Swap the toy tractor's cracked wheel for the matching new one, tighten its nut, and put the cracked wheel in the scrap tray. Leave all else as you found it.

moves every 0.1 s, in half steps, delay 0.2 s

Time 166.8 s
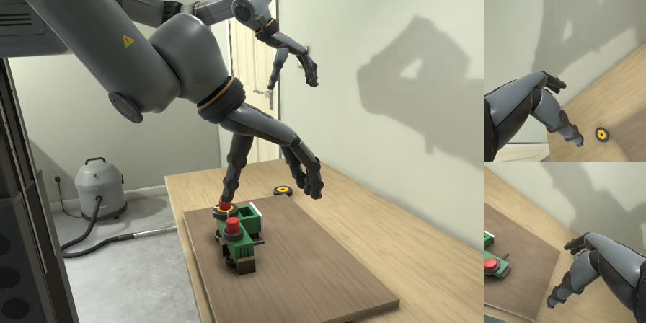C517 R508543368501600500597499523096t517487622i529606624m506607625r482607621e429432333 L532519486500600500403500477096t517513622i529394624m506393625r482393621e447471547

hold
B500500494
B500500479
R498500499 B500500461
R497502495 L500498494 B500500450
R498502493 L498498491 B500500452
B500500465
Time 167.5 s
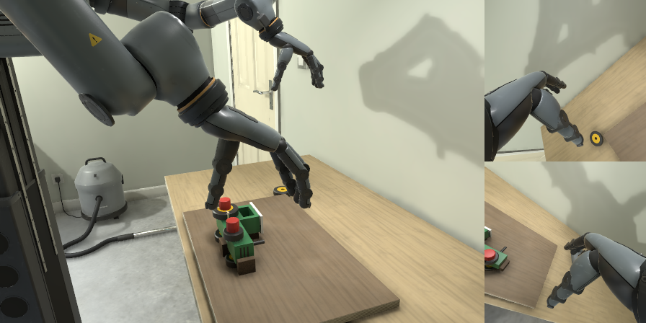C517 R501543359500600499599500516096t517487622i529606623m506607625r482607621e422432331 L534519476499600500401499485096t517513622i529394624m506393625r482393621e452471544

B500500485
R504496507 L501500511
hold
R500498506
hold
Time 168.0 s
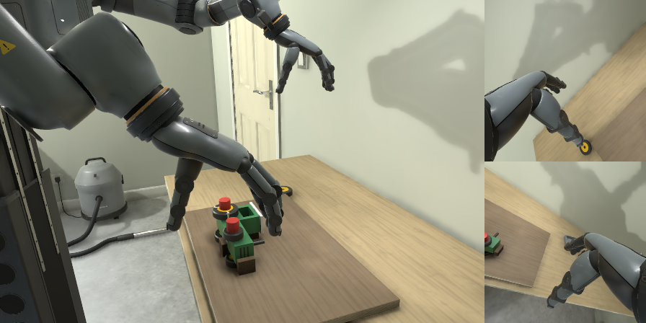C517 R493543348501600500600499507096t517487622i529606623m506607625r482607621e409432327 L535518461500600500400500493096t517513622i529394624m506393625r482393621e462470535

hold
hold
hold
hold
hold
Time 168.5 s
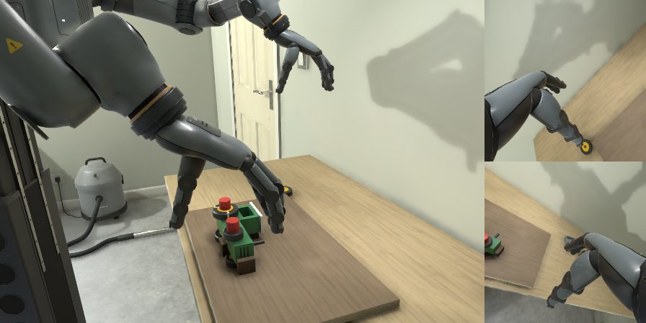C517 R493543349501600500600499507096t517487622i529606623m506607625r482607621e410432327 L535518462500600500400500493096t517513622i529394624m506393625r482393621e461471536

hold
Rr500499500
Rr502480501
Rr504449488
Rr505439458
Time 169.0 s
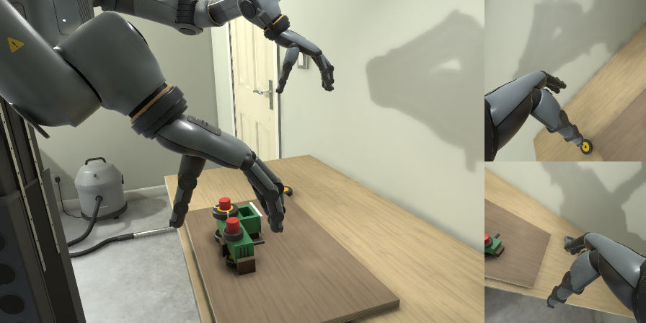C517 R493543349501600500600499507096t517487622i529606623m506607625r482605621e410432327 L536518462500600500400500493096t517513622i529394624m506393625r482393621e461470536

Rr503460449
Rr500486462
hold
Rr500500495
R499500504500496500500t500503501i500498501m500497500 L499500504
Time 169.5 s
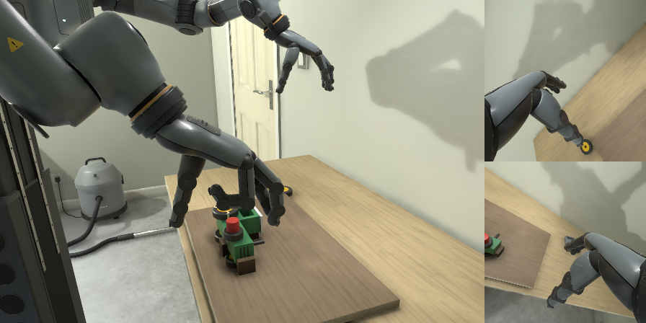C517 R493543349501600500600499507096t517487622i529606623m506607625r487540570e410432327 L536518462500600500400500493096t517513622i529394624m506393625r482393621e461470536

R498504529500474500500t500508502i499492501m500492500 L497500530
R496506555500452500500t500512502i499489501m500488500 L495500559
R495506567500442500500t500510501i499488500m500488500 L496498572
R495508565500442500500t500511500i499489500m500488500 L496500572
R496508563500444500500t500509500i499488500m500488500 L497500568
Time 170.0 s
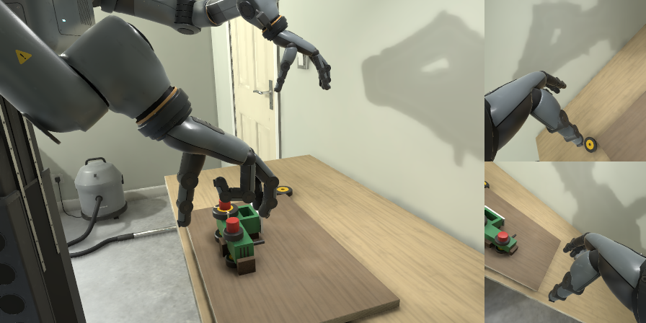C517 R492544356500600500595500531082t517497624i528596625m506597625r487540567e409435326 L535518470500600500400500493096t517513622i529394623m506393625r482393621e459470541

R494510569500436500500t500510500i499489500m500488500 L496500576e465498548
R492514589502418501500t500509500i500495500m500495500 L495500596
R490516605502404501500t500500499 L491502616
R490516612499398502500t500511499i499493499m500493499r500500498 L490500624
R491514614499398502500t500501500i500499500m500498500r500500499 L492500627
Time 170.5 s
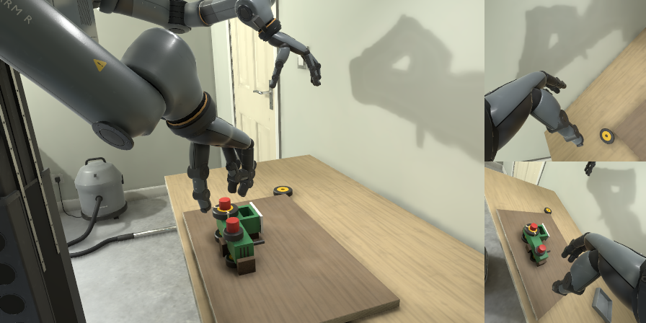C517 R490547378501600500556499583053t517511624i527581625m506581625r487540567e414446325 L533518493500600500400500493096t517513622i529394623m506393625r482393621e449468555

R494514613499398502500t500507500i500496500m500496500 L493500623
R492516612500398500500t500498500i500502500m500502500r500500501 L493500621
R492516610500400500500 L492500619
R491512600499410502500m500502500 L492500606
R493508579499430502500t500499500i500501500 L494500584
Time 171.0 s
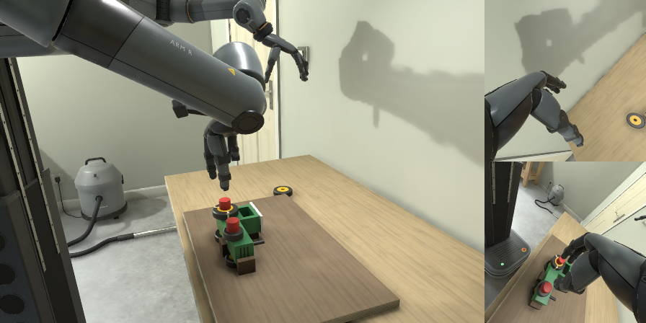C517 R488552408501600500463501593046t517516624i526578624m506578624r487540566e436468334 L531518526500600500400500493096t517513622i529394623m506393625r482393621e432462570

R495506553500454500500 L496498555
R498504522500480500500 L498500522
L498498499502500499500
hold
hold
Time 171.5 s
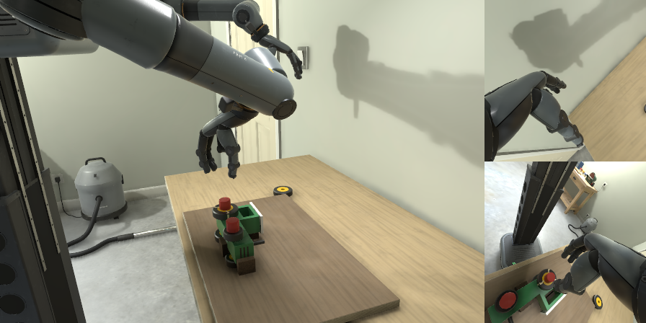C517 R486554424501600499425501566049t517514624i526579624m506579624r487540567e453477350 L530518542500600499400499493096t517513622i529394623m506393625r482393621e424458574

hold
hold
R501498504 L501502504
L499500504
R500500500
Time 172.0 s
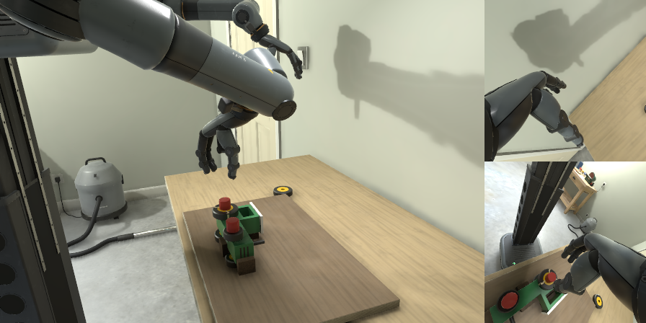C517 R486554423501600499425501567049t517514624i526579624m506579624r487540567e453477350 L530518542500600500400500493096t517513622i529394623m506393625r482393621e424458574

hold
hold
L500500500
Le498510499
hold
Re499504498 Le500506500
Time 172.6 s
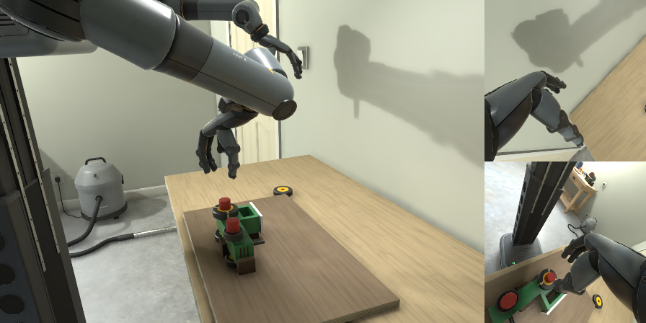C517 R486554424501600500425501567049t517514624i526579624m506579624r487540567e453477350 L530518542500600500400500493096t517513622i529394623m506393625r482393621e424458574

hold
R500498500e499506496 Le500508500
Re500508494 L500498500e499510502
Re500510494 Le499512502
R500498500e500510494 Le499512502
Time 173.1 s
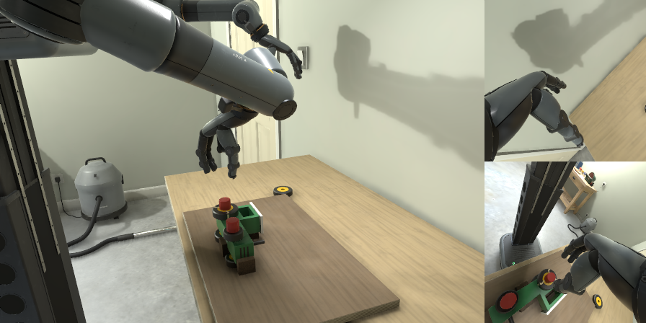C517 R486554424501600500425501567049t517514624i526579624m506579624r487540567e453478350 L530518542500600500400500493096t517513622i529394623m506393625r482393621e424460574

Re499512496 Le500514500
Re500514494 L500498500e500516500
Re500514494 Le500516500
Re500518494 Le500520500
Re500518494 Le500520500
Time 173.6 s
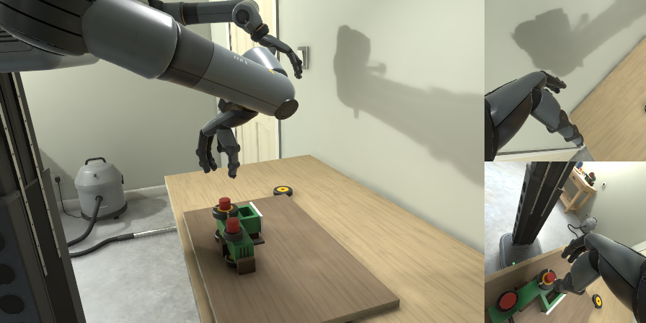C517 R486554424501600500426501567049t517514624i526579624m506579624r487540567e453481348 L530518542500600500400500493096t517513622i529394623m506393625r482393621e423464575

Re500520494 Le500522500
Re500520494 Le502524501
R500498500e500520494 Le502526501
Re500520494 L500498500e502524501
Re500522494 Le502524501
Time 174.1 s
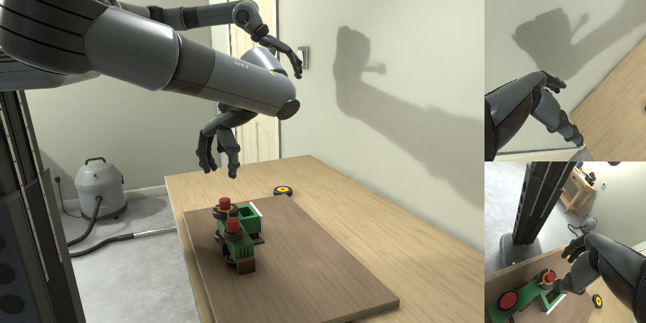C517 R486554424501600500425501567049t517514624i526579624m506579624r487540567e453486346 L530518542500600500400500493096t517513622i529394623m506393625r482393621e423470575

Re502524494 Le502528499
Re502526494 Le502530499
Re499526496 L500498500e504532499
Re501522496 Le504528499
Re501522496 Le505528497
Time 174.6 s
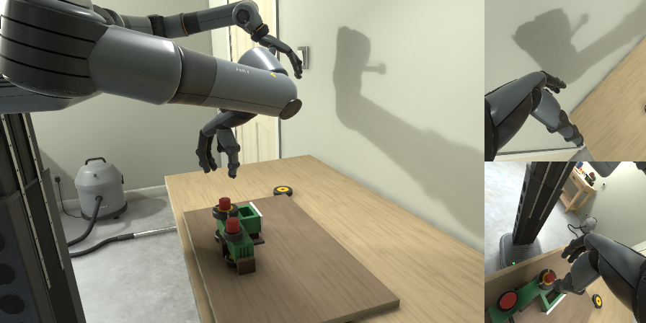C517 R486554424501600500425501567049t517514624i526579624m506579624r487540567e453492345 L530518542500600500400500493096t517513622i529394623m506393625r482393621e424477575

Re501526496 Le505530497
Re501528498 Le505532497
Re501524498 Le505528497
R500500500e501522498 Le507526498
Re501522498 Le505524497
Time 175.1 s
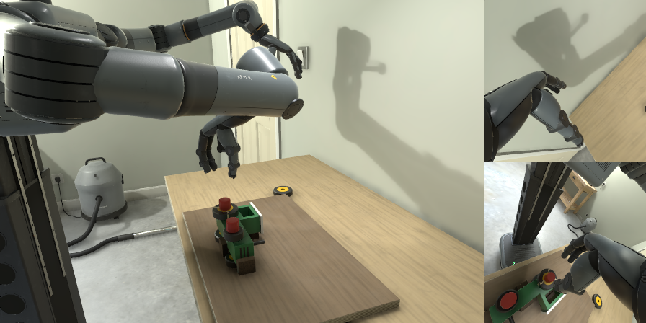C517 R486554424501600500426501567049t517514624i526579624m506579624r487540567e453499344 L530518542500600501400500493096t517513622i529394623m506393625r482393621e425485575

Re502522499 Le507526496
Re502526499 Le507530496
Re502530499 Le510534495
R500500500e502530501 Le510534495
Re502526501 Le510530495
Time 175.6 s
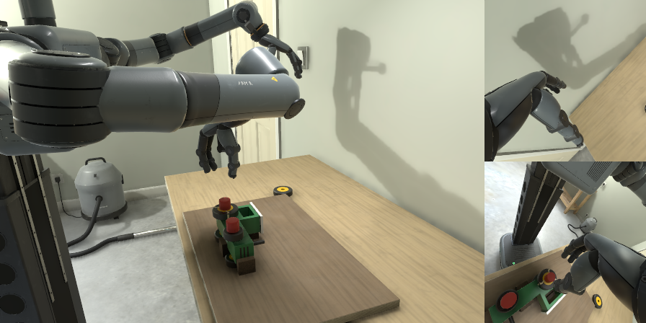C517 R486554424501600500426501567049t517514624i526579624m506579624r487540567e453505343 L530518542500600501400500493096t517513622i529394623m506393625r482393621e426493574

Re502524501 Le510528495
Re502524501 Le510528495
Re504524501 L500500500e510526495
Re503526503 Le511526493
Re503528503 Le511528493
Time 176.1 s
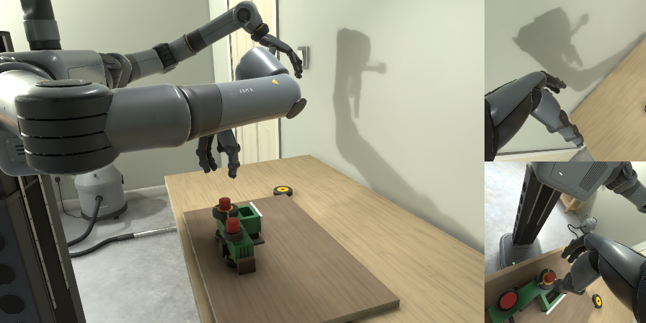C517 R486554424501600500426501567049t517514624i526579624m506579624r487540567e454512343 L530518542500600501400500493096t517513622i529394623m506393625r482393621e429501572

Re503530503 Le513530491
Re503528503 Le513530491
R500502500e505528504 Le513530491
Re503524503 L500500500e511526493
Re503520503 Le511520493
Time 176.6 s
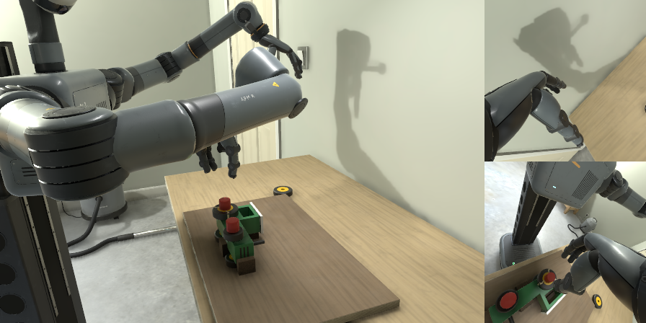C517 R486554424501600500426501567049t517514624i526579624m506579624r487540567e454520344 L530518542500600501400500493096t517513622i529394623m506393625r482393621e432509570

Re503518503 Le508516494
Re503516503 Le508514494
Re503514503 L500502500e506514493
Le508512494
Re503512503 Le506510495
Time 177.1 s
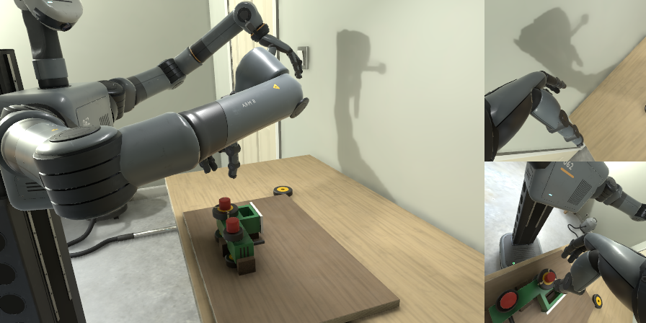C517 R486554424501600500426501567049t517514624i526579624m506579624r487540567e455525344 L530518542500600501400500493096t517513622i529394623m506393625r482393621e435514569

hold
R501504498e501510502 Le503508497
Re501506502
R500502500
hold
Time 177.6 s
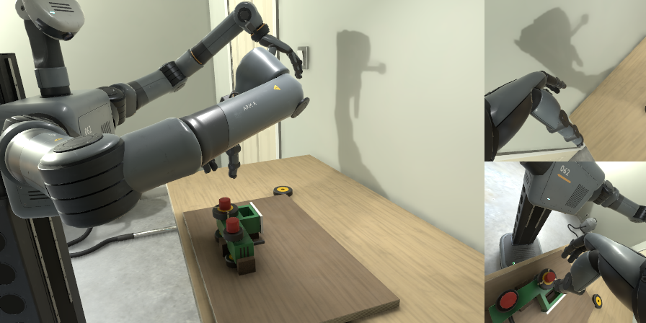C517 R486554424501600500426501567049t517514624i526579624m506579624r487540567e456528345 L530518542500600501400500493096t517513622i529394623m506393625r482393621e436517567

hold
hold
R500500500
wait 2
R500504500500516500500
R499510502500536500500
R499518502500558500500
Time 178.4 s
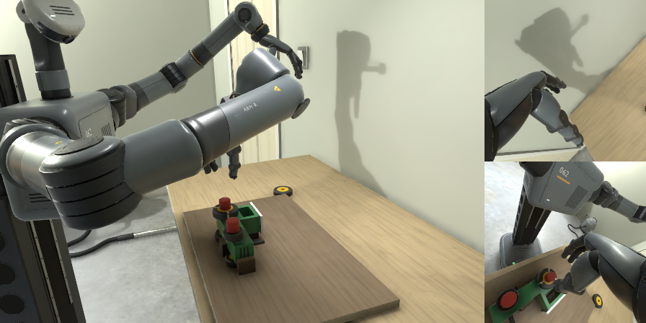C517 R486554424500600500426501567049t517514624i526579624m506579624r487540567e456529345 L530518542500600501400500493096t517513622i529394623m506393625r482393621e436518567

R500522500500576500500
R500524500501586498500
R499526502501590498500 L498500499
R501526502501588498500
R501524502501586498500
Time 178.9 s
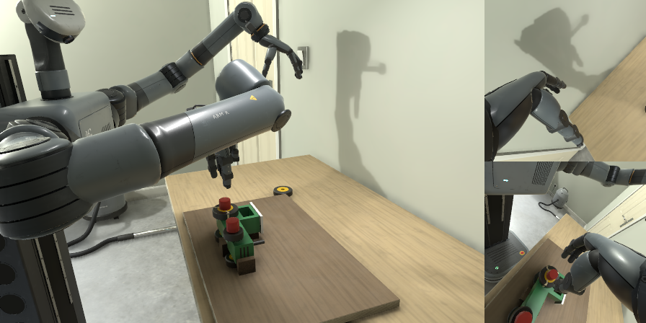C517 R487559424500600499474501597049t517514624i526579624m506579624r487540567e443525335 L530518542500600501400500493096t517513622i529394623m506393625r482393621e436518567

R501520502502572499500
R499514502502554499500
R500508500502532501500
R500504500
hold
